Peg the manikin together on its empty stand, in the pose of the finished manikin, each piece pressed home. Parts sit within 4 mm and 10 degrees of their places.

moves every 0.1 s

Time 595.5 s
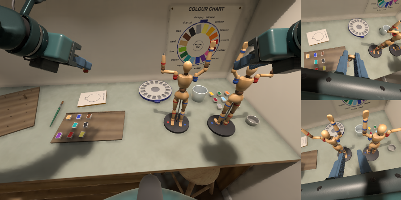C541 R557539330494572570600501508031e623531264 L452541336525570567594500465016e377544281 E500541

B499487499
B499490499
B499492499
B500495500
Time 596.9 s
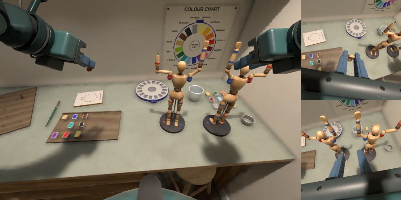C541 R557539330494571570600500508031e623531264 L455541338524571567594500466016e380543285 E500541

L522496511500498500500
L524495512500498500500
L527494512500498500500
L529494514500497500500
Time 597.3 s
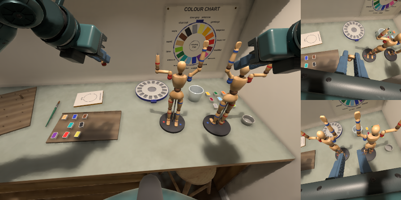C541 R557539330494572570600500508031e623531264 L466539343522571567595500469016e390541294 E500541

L531493516500497500500
L534493517500497500500
L536493516500497500500
L536494515501497500500
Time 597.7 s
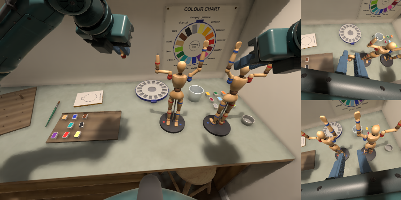C541 R557539330494572570600500508031e623531264 L480536349519571568596500474016e405537304 E500541

L536494515501497500500
L534494515500497500500
L531493515500497500500
L528494515
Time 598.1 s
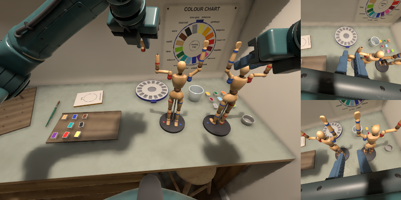C541 R557539330494572570600500508031e623531264 L494533356515571568598500478016e420532309 E500541

L525497514501498500500
L520503515e519494503
L515508517500499500500
L509513518
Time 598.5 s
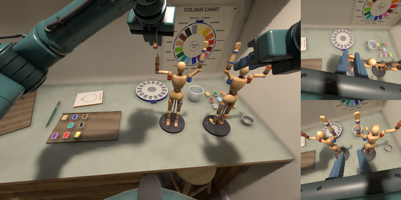C541 R557540330494571570600500508031e623531264 L503535362513571569598501480016e429531310 E500541

L505515515500500499500
L501509509
L500503503
hold
